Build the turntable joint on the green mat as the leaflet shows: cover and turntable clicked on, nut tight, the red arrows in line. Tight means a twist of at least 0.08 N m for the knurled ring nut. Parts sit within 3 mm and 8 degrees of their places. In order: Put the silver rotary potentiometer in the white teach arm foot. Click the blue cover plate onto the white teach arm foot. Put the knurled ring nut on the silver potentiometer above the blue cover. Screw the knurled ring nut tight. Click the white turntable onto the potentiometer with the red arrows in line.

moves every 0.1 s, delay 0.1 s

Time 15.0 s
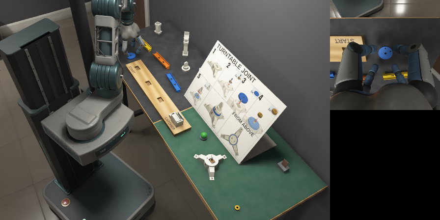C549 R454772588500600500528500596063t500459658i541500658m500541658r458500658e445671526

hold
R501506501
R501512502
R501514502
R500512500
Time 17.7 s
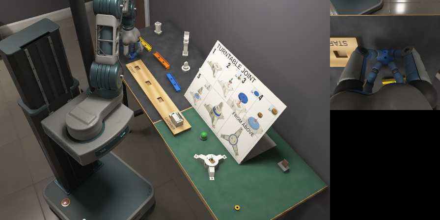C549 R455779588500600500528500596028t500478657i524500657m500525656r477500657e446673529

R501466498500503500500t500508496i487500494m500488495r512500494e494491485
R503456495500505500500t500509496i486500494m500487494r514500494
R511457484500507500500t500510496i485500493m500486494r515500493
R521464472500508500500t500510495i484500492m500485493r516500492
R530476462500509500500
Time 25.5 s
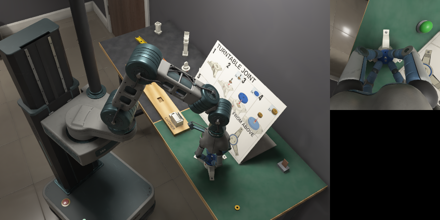C549 R543772427500600500596500527028t500478656i524500656m500525657r477500656e483670444

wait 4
R500501500
R500502500
R500503500
R500504500
R500505500
R500500500
hold
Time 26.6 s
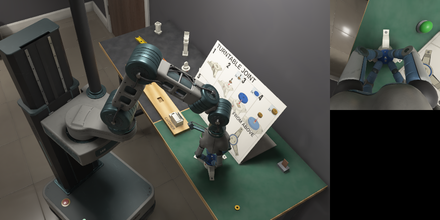C549 R543772427501600499596499527028t500478656i524500656m500525656r477500656e483670444

hold
hold
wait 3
R500499500
R500498500
hold
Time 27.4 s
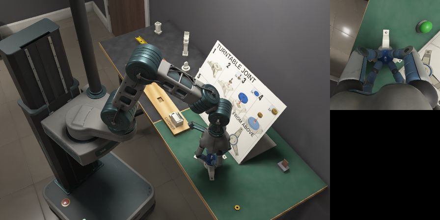C549 R543771427500600500596500527028t500478656i523500656m500525657r477500656e483670444

R500500500
R500502500
R500504500
R500505500
R500506500
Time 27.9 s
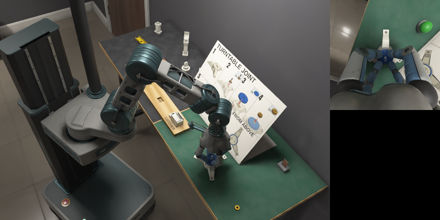C549 R543772427500600500596500527028t500478656i524500656m500525656r477500656e483670444

hold
R500500500
hold
hold
hold
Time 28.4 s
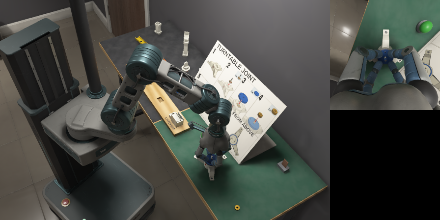C549 R543772427500600500596500527028t500478656i524500656m500525656r477500656e483670444

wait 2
R500501500
R500502500
hold
R500503500
R500504501
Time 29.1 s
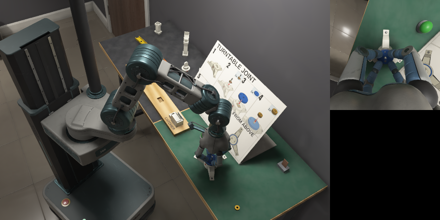C549 R543772427500600500596500527028t500478656i523500656m500525656r477500656e483670444

R500504501
R500500500
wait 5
R500500501
R500499501t500505497i489500495m500490495r510500495
Rt500495500i502500499m500501499r498500499
R500497501t500487501i512500501m500510501r488500501
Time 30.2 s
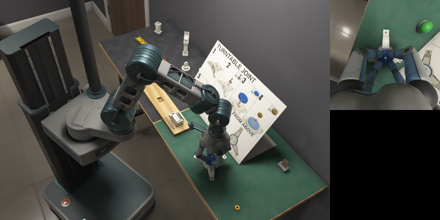C549 R543772427500600500596500527028t500478656i523500656m500525656r477500656e483670444

R500492500t500485502i514500501m500512501r486500501
R501487497t500491501
R504486490i505500501r495500501
R507488483r499500500
R507494482
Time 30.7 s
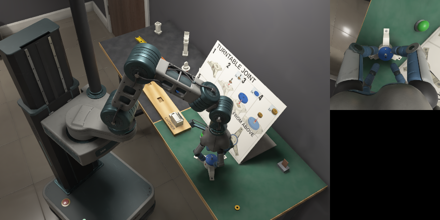C549 R544767426500600500596500527053t500464657i537500657m500536657r463500657e482669444

R506499487
R503501493
hold
R500500500500500500500
hold
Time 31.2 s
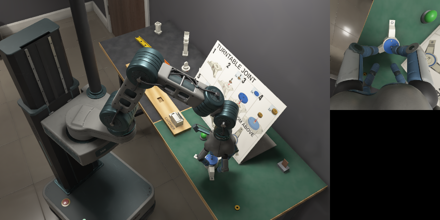C549 R546766420500600500596500527054t500464657i537500658m500537657r463500657e484671441

hold
Rt500497501i504500501m500503501r495500502
Rt500483505i519500503m500516505r478500504
Rt500466505i558500498m500533505r442500498
Rt500456500i571500487m500546500r432500488
Rt500462496i558500482m500541496r443500482
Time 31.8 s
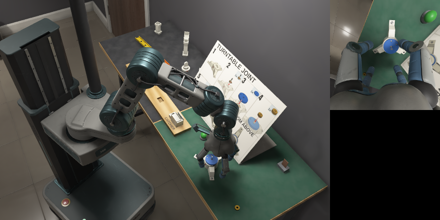C549 R546766420500600500596500527103t500437663i574500661m500560663r426500661e484671441

Rt500477495i534500482m500526495r469500485
Ri516500488r485500490
Ri509500492r489500491
hold
R503500497t500512500m500489500
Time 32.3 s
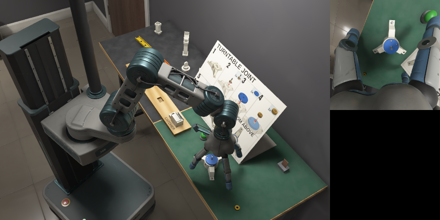C549 R546766420500600500596500527160t500407657i622500640m500593658r379500641e484671441

R508501491500501500500
R515502482500503500500t500511499m500490499
R522502473500504500500t500511499m500490499
R527502465500505500500t500512500m500490500
R527502459500506500500t500513500m500489500
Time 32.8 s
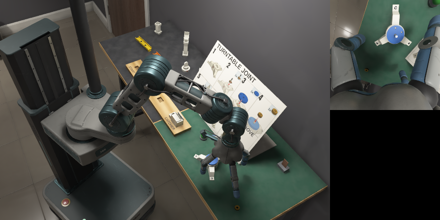C549 R553766412500600500597500523133t500425657i624500639m500577658r376500638e489674437

R523502456500506499500t500513500m500488500
R517502453500506499500t500512500m500489500
R510504454500506499500t500512500m500489500
R505508456499505499500t500512500m500489500
R502511467499504499500t500512500m500488500
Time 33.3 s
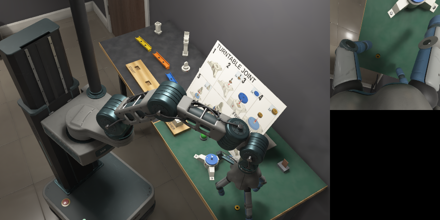C549 R563768388499600501599501512097t500445657i624500639m500561658r376500638e500687422

R501513483t500512500m500488500
R501510494t500512500m500488500
R500505499t500512500m500488500
Rt500512500m500487500
Rt500512500m500487500
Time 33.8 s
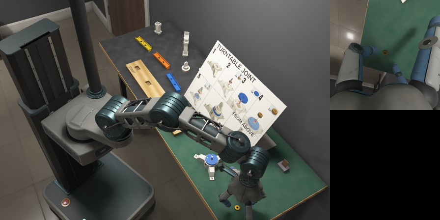C549 R563773381500600500600500509063t500463657i624500639m500545658r376500638e502693417

Rt500505500m500487500
Rm500494500
R500501500t500505498i499500501m500493497r501500501
R500505501t500513495i497500503m500485493r504500503
R500511501t500502499i500500499m500495498r501500500
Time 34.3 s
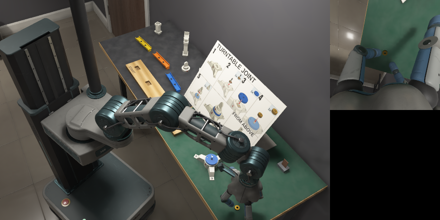C549 R563773381500600500600500510034t500475656i623500639m500528656r376500639e502693417

R499514500t500504498i499500501m500488496r502500502
R499514499t500494503i502500498m500504504r497500498
R499511499t500501500i500500499m500499500r500500501
R500508500t500495502i502500498m500507503r498500498
R500504500i501500499m500504502r499500499
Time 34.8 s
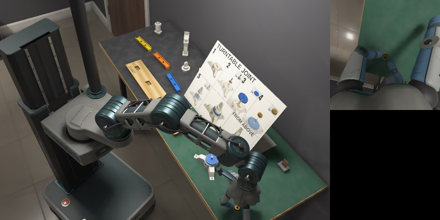C549 R563779381500600500600500510025t500477656i623500639m500521655r377500639e502694416

hold
Rt500499501
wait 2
Rt500505500m500496500
hold
Rt500505500m500495500
Rt500505500m500495500
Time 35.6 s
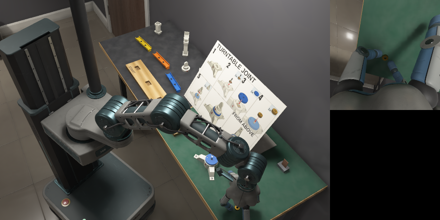C549 R563780381500600500600500509028t500477658i624500638m500524657r376500638e503694416

Rt500505500m500495500
Rt500505500m500495500
Rt500505500m500495500
Rt500505500m500495500
Rt500501499m500499499
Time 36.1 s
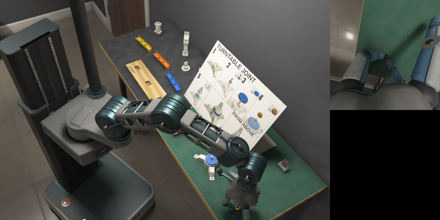C549 R563780381500600500600500510012t500485658i624500638m500516658r376500638e503694416

Rt500504497i498500502m500493496r502500502
Rt500504497i494500505m500492496r505500504
Rt500504498i493500506r505500505
Rt500503499i494500505r505500505
Rt500503499i494500505m500496498r506500505
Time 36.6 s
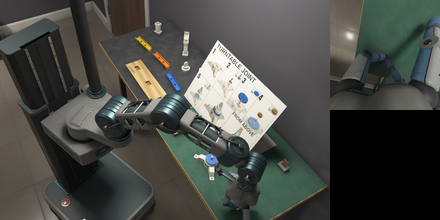C549 R563780381500600500600500510003t500489656i619500642m500511655r380500642e503694416

Rt500503499i494500504m500495498r504500503
Rt500504498i495500504m500495497
Rt500504498i495500503m500493496r503500502
Rt500504498i495500503m500492496r506500504
Rt500505498m500491495r507500505
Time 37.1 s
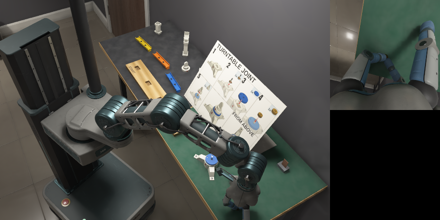C549 R563780381500600500600500510000t500491655i611500648m500509655r386500646e503694416

R500500500i494500504r507500505
R500492500500499500500t500505497i493500504r506500504
R500481500500497500500r503500502
R498466505500489500500
R495458513500480500500i497500501
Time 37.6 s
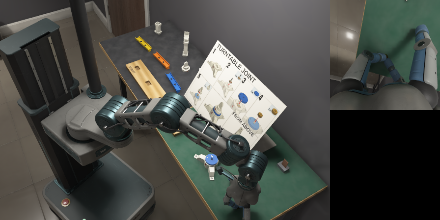C549 R563776381500600500599500512000t500491655i602500654m500509655r395500652e502693416

R489461528500474500500i497500501
R484471541500472501500i497500501
R480483549500471501500
R479493552500471501500
R478499554501471501500
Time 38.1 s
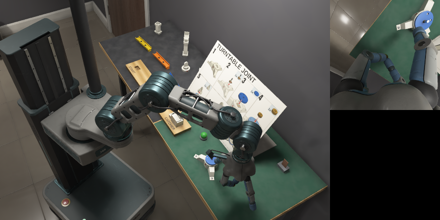C549 R557760397500600499585500553000t500491655i598500655m500509655r395500653e492679427

R478500554501472501500
R479502550501474501500
R481504544500477501500
R487509529500485501500
R493513514501493500500
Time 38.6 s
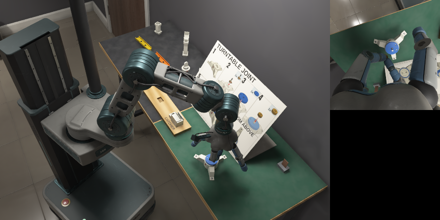C549 R547760421500600500553500585000t500491655i598500655m500509655r395500653e480669439

R497510504
hold
hold
hold
hold
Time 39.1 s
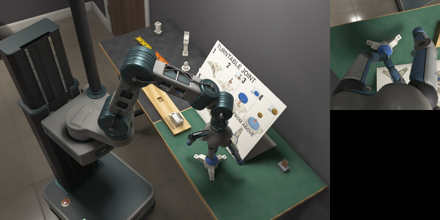C549 R544764427500600500544500590000t500491655i598500655m500509655r395500653e479669440

R499500500
R499502500
R499504500
R499505499
R499505499
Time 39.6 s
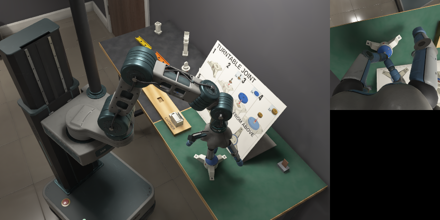C549 R543765427500600500544500590000t500491655i598500655m500509655r395500653e479669440

R499505500
R500505500
R500505500
R500506500
R500506500
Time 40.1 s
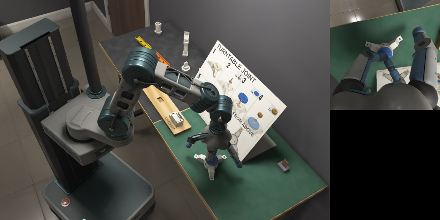C549 R543768427500600500544500590000t500491655i598500655m500509655r395500653e480669440

R500505500
R500504499
R499504499
R500500500
R500499500
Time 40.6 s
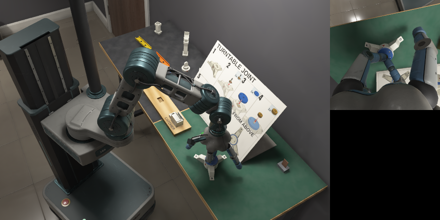C549 R543770427501600500544500590000t500491655i598500655m500509655r395500653e481670439

hold
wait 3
Rt500503499i499500501m500492496
Rt500488506m500508504r502500501
Rt500460510i498500501m500534510r506500502
Rt500436507i497500501m500564508r510500504
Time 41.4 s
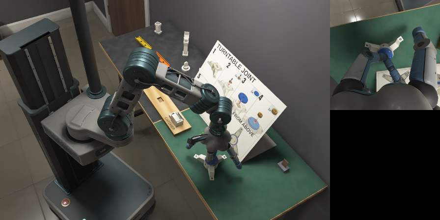C549 R543769427500600500544500590001t500489656i597500656m500509655r395500653e481670439

Rt500440499i497500501m500563502r509500504
Rt500457493i498500501m500552494
Rt500476493m500531492r503500501
Rt500489496m500516495
hold
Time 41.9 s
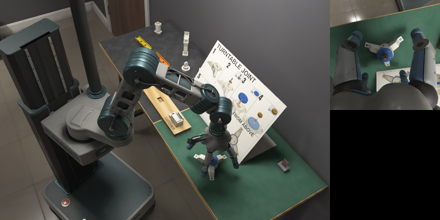C549 R543769427500600500544500590157t500410659i594500657m500587660r406500657e481670439

R500500500500499500500t500508500i491500500m500493499r508500500
R500502501500496500500t500512500i488500500m500489500r512500500
R500503501500488500500t500511500i489500500m500489500r512500500
R500502501500470500500t500511499i489500499m500489499r511500499
R500500500500455500500t500511500i489500500m500490500r511500500
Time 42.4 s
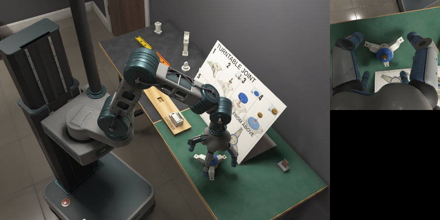C549 R543770427500600500537500593145t500418658i583500658m500582658r418500658e481670439

R499500499500449500500t500511500i489500500m500489500r511500500
R499500499500448500500t500512500i488500500m500489500r512500500
R500500500500447500500t500512500i489500500m500489500r512500500
R500500500500447500500t500512500i489500500m500489500r512500500
R500500500500447500500t500512500i489500500m500489500r512500500
